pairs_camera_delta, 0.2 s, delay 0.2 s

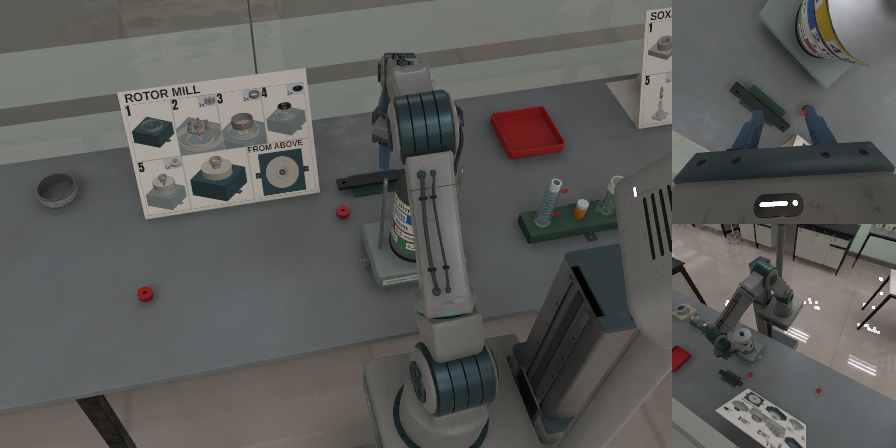R 120 -151 1460, 0 63 77, -49 67 -55, 55. Base. Camera 1238, 0 -62 -78

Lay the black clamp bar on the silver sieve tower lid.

position x=-16 y=-7 z=+99 rotation rx=+0.6 ry=-19.2 rz=-23.9 grip=-3 | base forward=+0 left=+0 turn_left=+0.0
